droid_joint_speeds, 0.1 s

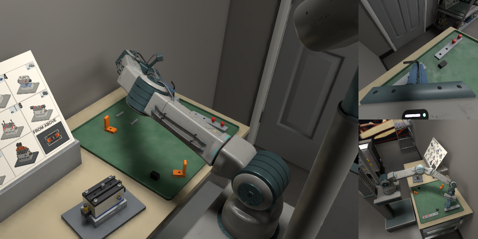R joints 0 79 -58 53 8 73 98, 597 -383 78, -46 -61 -64, -80 60 0, 4. Torso joints 506. Base. Camera -101 662 922, 41 -67 -62, -81 -58 8

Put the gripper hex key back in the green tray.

[-0.01, -0.12, -0.03, 0.01, -0.04, 0.08, -0.07, 1.00, 0.000, 0.000, 0.000, 0.00]
